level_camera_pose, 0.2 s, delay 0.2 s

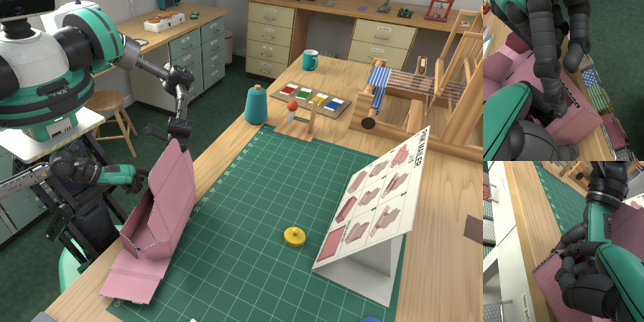R -293 678 657, 27 96 2, 87 -25 43, 0, tips 33 79 94, 29 114 120, 5 40 64, -10 38 59, -22 38 54. L -211 719 688, 1 100 3, 32 -4 95, 5, tips 15 -30 125, 22 -50 124, 4 -51 122, -12 -45 114, -27 -68 109. Base. Camera 1615, 2 64 77, 100 -3 0
R427669414527596502587475543000t500500500i500500500m500500500r500500500l500500500 L447680422501600503532496595005t500500500i500500500m500500500r500500500l500500500 B500500500

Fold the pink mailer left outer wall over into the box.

R426672413523597500588479544000t499499500i500482505r500500499l500499500 L447680422501600504532496595000t500486496i498501498m501499500r500502499
